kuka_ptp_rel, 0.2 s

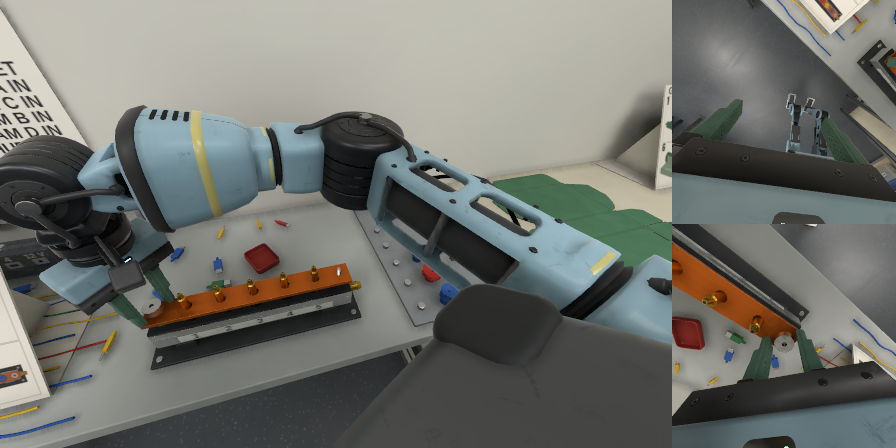R joints 125 8 -89 79 -85 93 47, 527 15 105, 0 0 -100, -41 91 0, 34. L joints 149 58 -83 112 119 -113 61, 399 290 291, 0 0 -100, 0 -100 0, 110. Torso joints 379. Base. Head -40 40. Camera 190 -55 441, 59 -49 -64, -64 -77 0

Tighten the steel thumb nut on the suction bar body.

R: PTP_REL {A1 -0.48, A2 -0.05, A3 0.73, A4 -0.05, A5 -0.57, A6 0.56, A7 -24.04}
